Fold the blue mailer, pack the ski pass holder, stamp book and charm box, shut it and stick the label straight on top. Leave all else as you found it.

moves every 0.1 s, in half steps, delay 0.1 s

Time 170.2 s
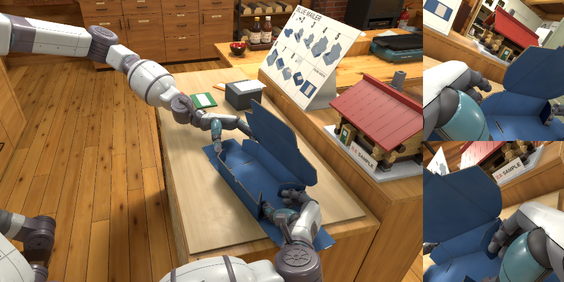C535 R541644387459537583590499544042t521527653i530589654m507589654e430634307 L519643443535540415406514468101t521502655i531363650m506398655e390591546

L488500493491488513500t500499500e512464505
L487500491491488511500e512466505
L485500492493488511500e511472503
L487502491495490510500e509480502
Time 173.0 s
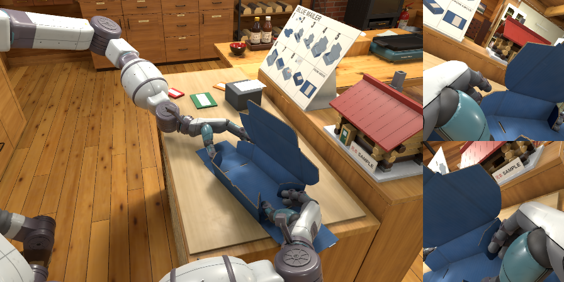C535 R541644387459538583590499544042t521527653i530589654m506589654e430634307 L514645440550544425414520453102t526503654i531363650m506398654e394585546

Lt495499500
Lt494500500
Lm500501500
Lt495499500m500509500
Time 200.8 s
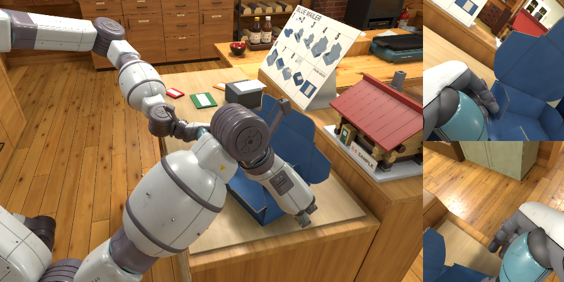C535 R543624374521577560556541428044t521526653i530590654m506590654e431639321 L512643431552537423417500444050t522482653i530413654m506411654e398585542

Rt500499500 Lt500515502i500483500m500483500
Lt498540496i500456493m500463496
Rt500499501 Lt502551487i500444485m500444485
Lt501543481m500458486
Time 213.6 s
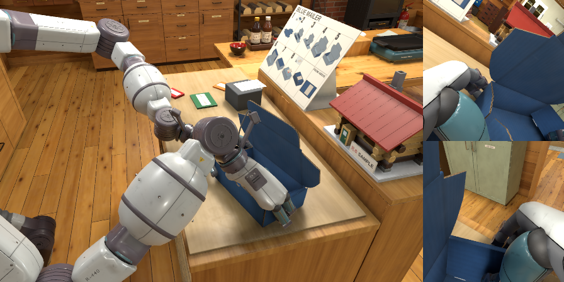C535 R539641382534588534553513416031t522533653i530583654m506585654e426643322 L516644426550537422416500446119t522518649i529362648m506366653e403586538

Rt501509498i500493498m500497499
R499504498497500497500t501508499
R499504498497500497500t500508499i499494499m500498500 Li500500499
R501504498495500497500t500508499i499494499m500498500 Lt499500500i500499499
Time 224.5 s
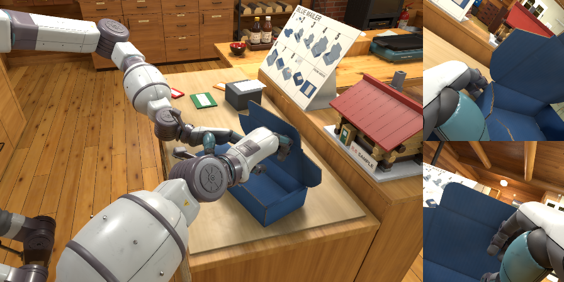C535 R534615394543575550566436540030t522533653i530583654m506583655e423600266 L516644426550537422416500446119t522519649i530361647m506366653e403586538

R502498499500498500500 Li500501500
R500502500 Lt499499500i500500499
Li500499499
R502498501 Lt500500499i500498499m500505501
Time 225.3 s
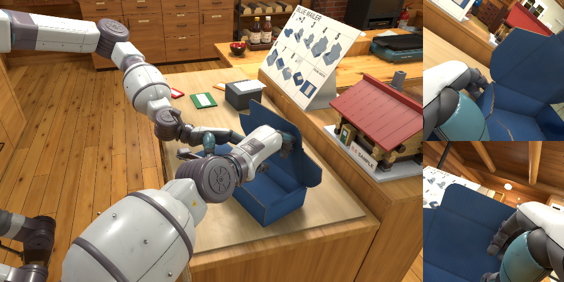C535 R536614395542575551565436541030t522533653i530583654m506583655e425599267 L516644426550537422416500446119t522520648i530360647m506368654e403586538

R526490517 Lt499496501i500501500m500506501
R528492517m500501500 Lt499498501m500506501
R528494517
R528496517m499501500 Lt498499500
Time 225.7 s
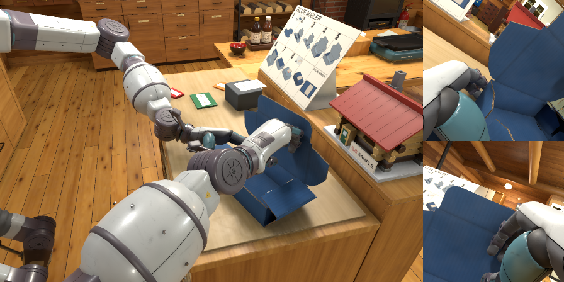C535 R541612398542575551565436541029t522533653i530583654m506582654e430599271 L516644426550537422416500446119t522519649i530362647m506366653e403586538

R528498517m499501500
R530498516 Lt498499500i501500500m500505501
R528502517m500501500
R529504519 Li500501501
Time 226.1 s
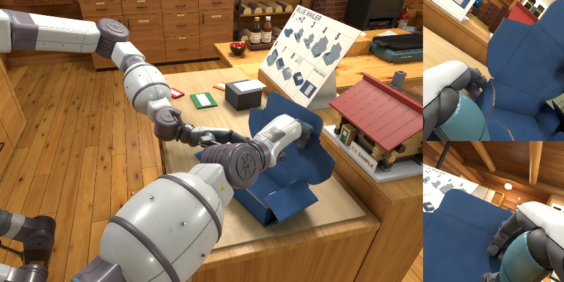C535 R547612401542575551565436541030t522533653i530583654m505583654e434599275 L516644426550537422416500446119t522521648i530360647m506367653e403585538

R526506517
R526510517
R525510515m500502501 Li501503501
R525514515 Lt498498500i501502501
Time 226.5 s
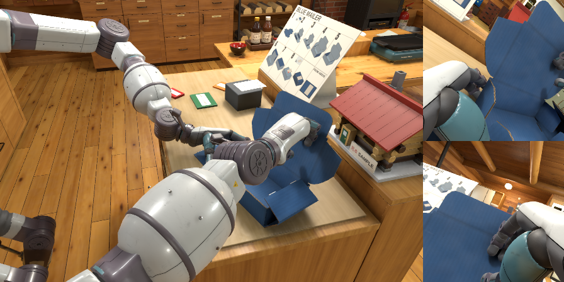C535 R552613405542575551565436541030t522533653i530583654m506583654e438600280 L516644426550537422416500446119t522522648i529358646m506367654e403585538

R524516516 Lt498498500
R521516515
R516514510 Lt497496501i501504502
R510510505 Li501506502
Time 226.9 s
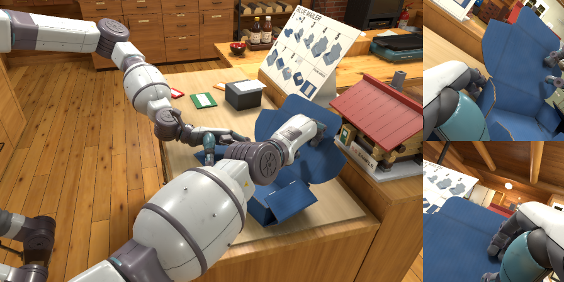C535 R557616408542575551565436541030t522533653i530583654m506584655e442601285 L516644426550537422416500446119t523522647i529357646m506367654e404585538

Lt497495502
hold
Lt497493502i501506503
hold
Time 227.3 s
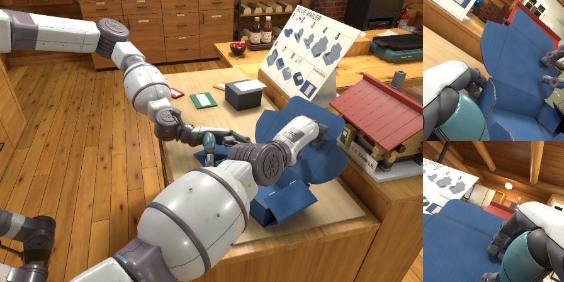C535 R559617409542575551565436541030t522533653i530583654m506584655e442601286 L516644426550537422416500446119t522524647i529359646m506368654e404585538

Rm501500500 Lt497493502
Li501505502
Lt498495502
Li501504502
hold
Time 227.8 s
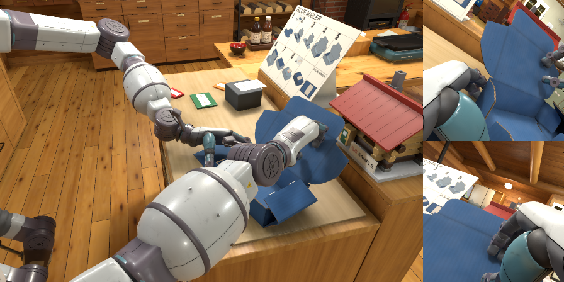C535 R559617409542575551565436541030t522533653i530583654m507583654e442601286 L516644426550537422416500446119t522524647i529359646m505368654e403585538

Rm499500500 Lt498495501i501503501
Li501503501
Lt499496501i501502501
Lt498496501i501503501
Lt498495502i501506503
hold
Lt498494502i501507503
Rm500501501 Li501505502
Lt498495501i501503501
hold
Lt498496501
Lt498496502i501504502
Lt498495502i501507503
Lt498494502
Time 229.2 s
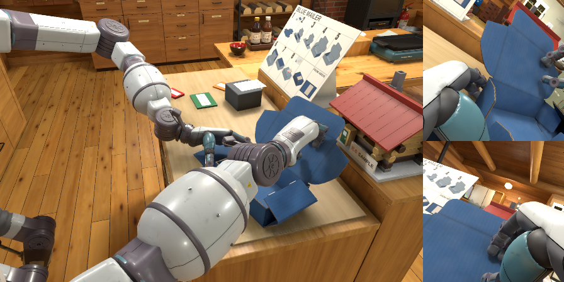C535 R559617409542575551565436541030t522533653i530583654m506583655e442601286 L516644426550537422416500446119t522523647i529358646m505367654e403585538

Li501504502
Lt498495501i501503501
hold
Lt498496501i501503501
Li501504502
Lt498494502i501506503
Li501507503
Li501506503
Rm500501500 Li501505502
Lt498494502
Lt498495502i501504502
Lt498495501
hold
Lt498496501i501503501
Lt498497501
hold
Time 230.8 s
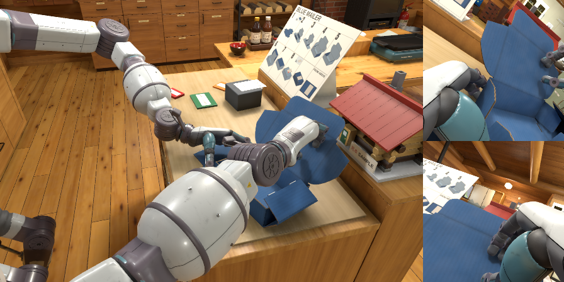C535 R559617409542575551565436541030t522533653i530583654m506583654e442601286 L516644426550537422416500446119t522523647i530358646m505367654e403585538

Lt498496502i501504502
hold
hold
Lt498495501
Lt499496501i501502501
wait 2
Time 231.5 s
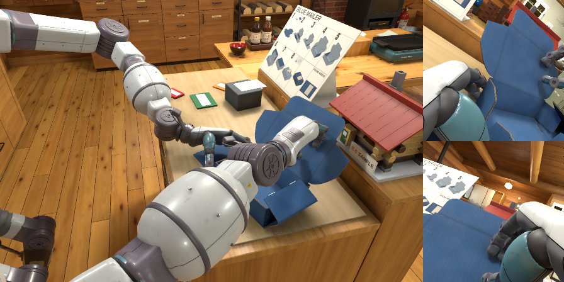C535 R559617409542575551565436541030t522533653i530583654m506583654e442601286 L516644426550537422416500446119t522524647i530358646m505368654e403585538

Lt499497501
Li500502501
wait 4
Rm500500501 Lt499497501i501502501
hold
R495496497t500496500i500504500m500504500
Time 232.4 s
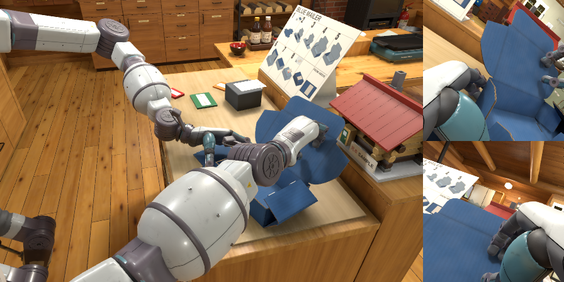C535 R559617409542575551565436541030t522533653i530583654m506584655e442601286 L516644426550537422416500446119t522524647i529357646m505368654e403586538

R483488491t500493500i500507500m500509500e492492481
R475482485m500510500e486490473
R471482481m500508500e483492472
R469486480e479494473
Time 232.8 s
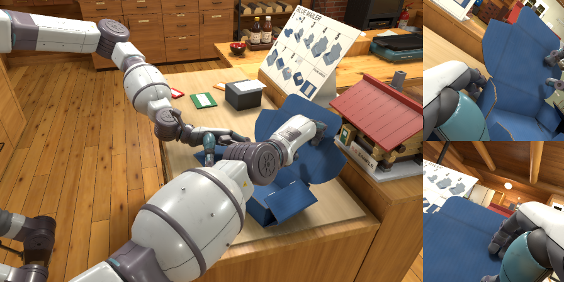C535 R556615407542575551565436541042t522527653i530589654m506590655e440600283 L516644426550537422416500446119t522524647i529357646m505368654e403586538

R467490481e477494471
R467488481m500498500e476494470 Li500501500
R468492478m500497500e478494469
R468494476m500497500e476494470
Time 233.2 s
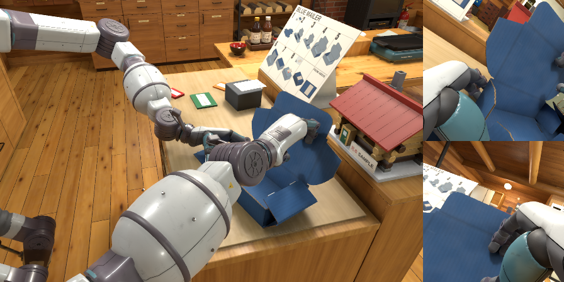C535 R549612403542575551565436541045t522526653i530590655m506594654e436599277 L516644426550537422416500446119t522524647i530359647m505368654e403585538

R468494476m500498500e474492470 Lt500497501
R473496479501502504500e479496477 Lt500495501i500501500
R485500484505508509500e484504488
R493500485507512517500e489512497
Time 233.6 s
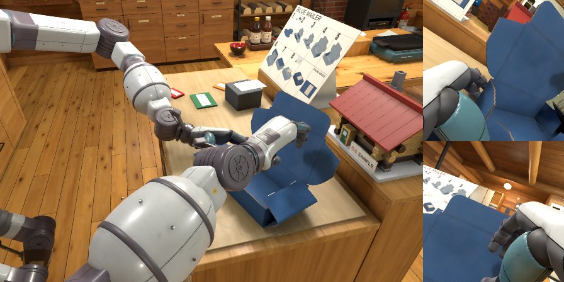C535 R543611398542575551566436540044t522526653i530590655m506591654e431599271 L516644426550537422416500446119t522522647i530359647m505368654e403586538

R495500483511518522500e489516499 Lt499494502i500502501m500505500
R494502479512520526500e489518499 Lt499491503i500504502m500506501
R496502478512522526500e490516501 Lt499491503i500504502
R498500478510522526500
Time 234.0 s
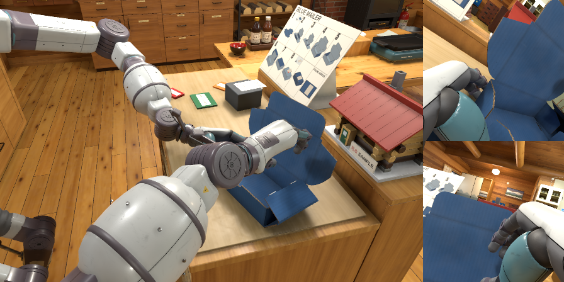C535 R541611394537577552578444527044t522526653i530590655m506590654e428602271 L516644426550537422416500446119t522519648i530362647m505367653e403586538

R496502480510522526500 Lt499495502
R498504480510522526500 Lt499497501i500499500m501506501
R500502479512524526500 Lt499499500i500497499
R502504479512524526500 Lt499500500
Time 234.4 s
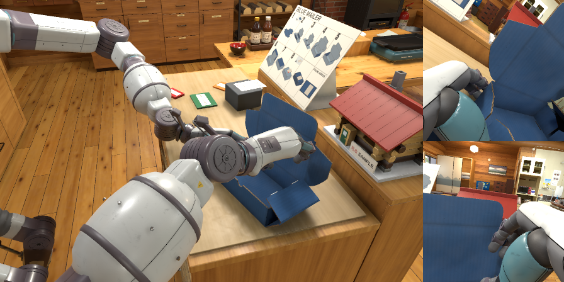C535 R540612389529579553592461508044t522526653i530590655m506590654e427604272 L516644426550537422416500446119t522518649i530363649m506366654e403586538

R502502479512522526500 Li500497499
R502502480510522526500 Lt500501499i500498499m500505501
R502502480510522526500
R502504480511522528500 Lt500500499
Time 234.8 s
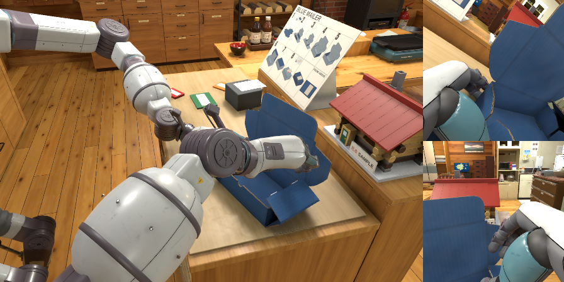C535 R540612385523579556597479489044t522526653i530590655m506590654e428605273 L516644426550537422416500446119t522520648i530360647m506368654e403585538

R502502479510522526500
R501502481510522526500 Lt499497501i500501500
R501504483512522526500 Lt499495502i500502501m500505500
R504504484512522526500e513496509 Lt499494502i500503501
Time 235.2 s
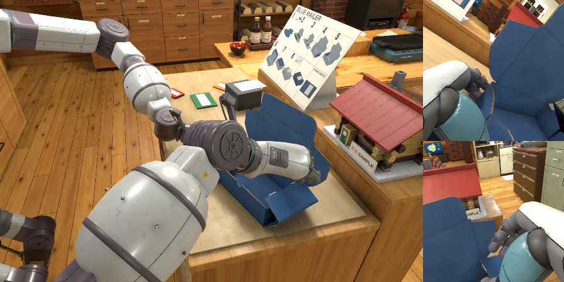C535 R540613381518579559597497475044t522526653i530590655m506590654e429606274 L516644426550537422416500446119t522520647i530360647m506368654e403586538

R507504483510522526500
R509504481510522526500 Lt500496501i500501500
R509504481510524526500 Lt500498501i500499500m500506501
R511504480510524526500
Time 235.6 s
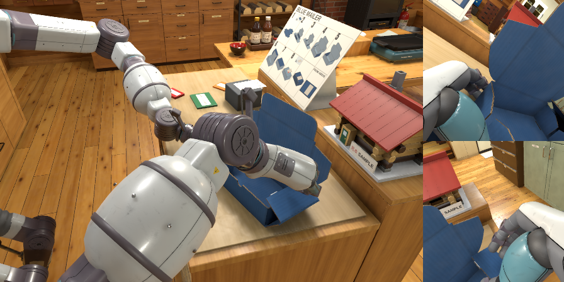C535 R541614378513576564590518460044t522526653i530590655m506590654e431605276 L516644426550537422416500446119t522518649i530363648m506367653e403586538

R511504482510522526500
R512506484510522526500 Lt499499500i500499500
R511508482510524526500 Lt499500499i500499499m500505501
R511510482510524526500 Lt499501499i500499499
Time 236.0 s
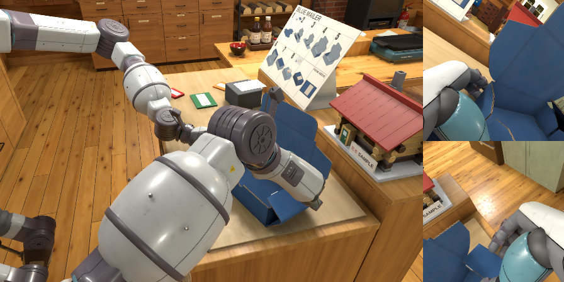C535 R543615374510573568577538448044t522526653i530590655m506590654e435606280 L516644426550537422416500446119t522518649i530361648m505367653e403586538

R510512484510522526500 Li500499499
R509514487509522524500 Lt499499501
R507514489509522524500 Lt499495502i500502501m501505501
R507518489509522524500 Lt500494502
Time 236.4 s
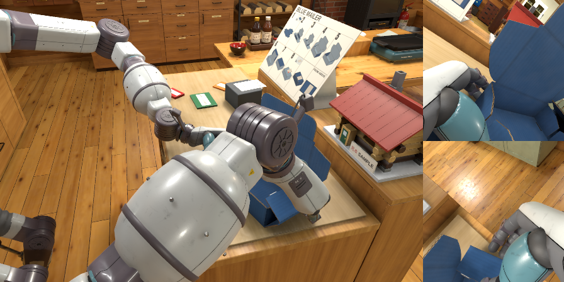C535 R545617371509568573556557440044t522526653i530590655m506590654e438607285 L516644426550537422416500446119t521521648i530360647m505368654e403586538

R507526489509520524500 Lt500495501
R506542492508514519500 Lt500497501i500499500m500504501
R503558497507506510500e490516503 Lt500499500
R502560499506502505500 Li500498499
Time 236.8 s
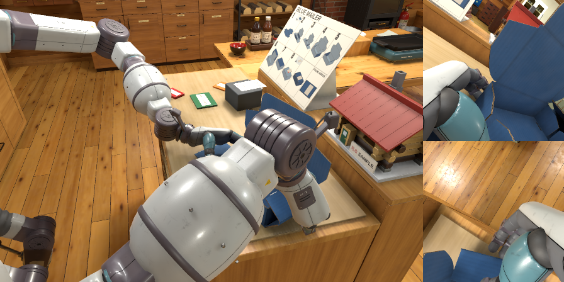C535 R547624369507564576539569438044t522526653i530590655m506590654e438609288 L516644426550537422416500446119t522519649i530361648m506367654e403586538

R501548498505500503500 Lt499500500
R500530500
hold
hold
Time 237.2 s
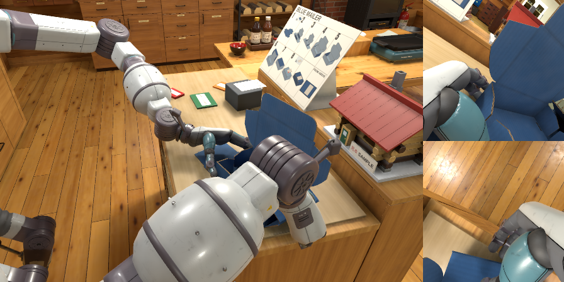C535 R547632369506562578538571441044t522526653i530590655m506590654e437612288 L516644426550537422416500446119t522520648i530360647m506368654e403586538

Lt500500499i500499500
hold
R498502501 Lt500499500m500502500
R497506505 Lt500499501i500501500m500499500
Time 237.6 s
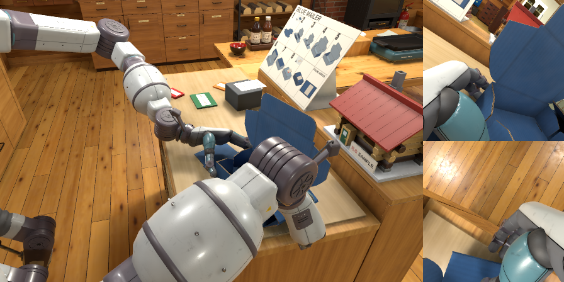C535 R547633369506562578538571440044t522526653i530590655m506590654e436612288 L516644426550537422416500446119t522521647i530359647m506369654e403586538

R497508509500498500500 Lt500500501i500500499
R496510516500496500500 Lt500501500m500499499
R495508518498496499500
R491504519495498497500 Li500500501
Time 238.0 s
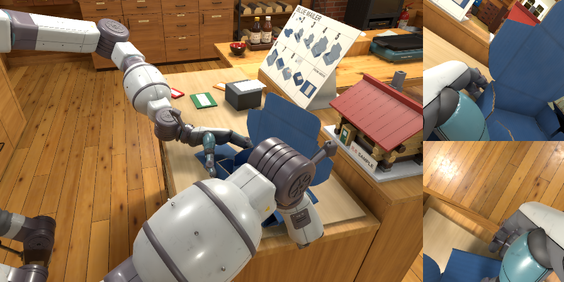C535 R546635371505562578539571441044t522526653i530590655m506590654e437613289 L516644426550537422416500446119t522522648i530359646m506367653e403586538

R491496517492498494500 Li500502501
R490490516489498493500 Li500503502
R491488513487500491500 Li500503502
R489490514484500490500 Lt500499500i500503502
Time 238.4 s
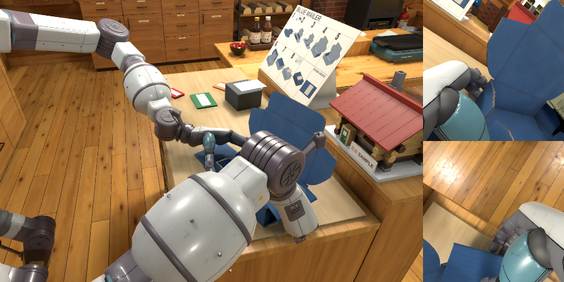C535 R544634374506566575542566438044t522526653i530590655m506591654e437613289 L516644426550537422416500446119t522523647i530361647m506366653e403586538

R489494514484500490500
R490494516487500491500
R488496516487500491500m500499500 Lm500500501
R490496516485500492500 Li500502501
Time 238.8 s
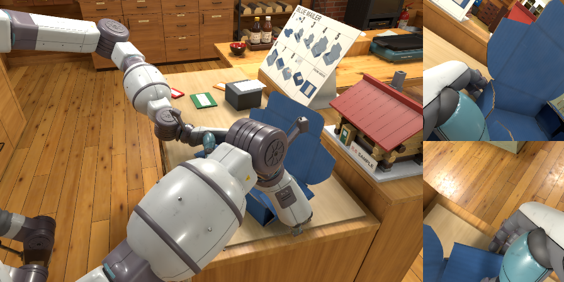C535 R542633377511573567546556431044t522526653i530590655m506591655e438612290 L516644426550537422416500446119t522522647i530362648m506366653e403586538

R491498517484500490500 Li500503501
R491500517486500489500
R490504516487500491500e507496502
R491506513485500492500m500498499 Li500502501
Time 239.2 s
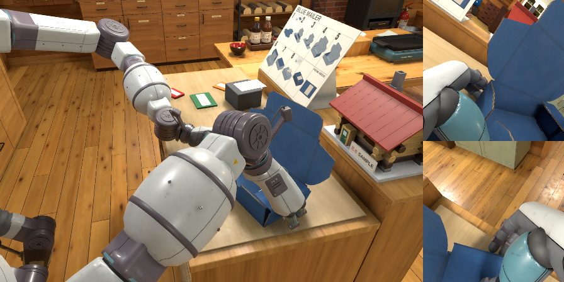C535 R540632380517579559550545426044t522526653i530590655m506591655e439612291 L516644426550537422416500446119t522522647i530363649m506366654e403586538

R495508510487500491500 Lt500499500
R496508507492500494500
R499508502495500497500
Li500501501
